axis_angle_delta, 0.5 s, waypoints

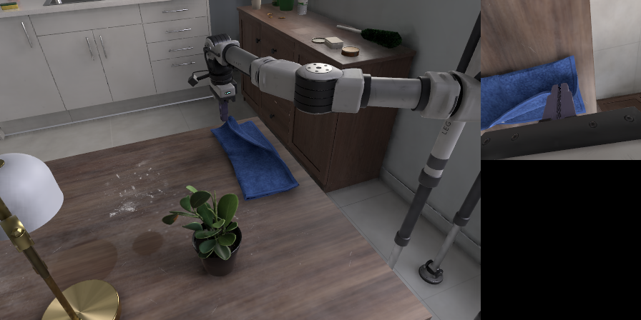R 660 -524 820, -1 0 -100, 2 -100 0, 3. Camera 914 356 1321, -26 -76 -60, -94 35 -3

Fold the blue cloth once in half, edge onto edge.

position: -5.8 -1.6 -1.0; rotation: 0.00 -0.01 1.00 20.1; gripper: 0.0
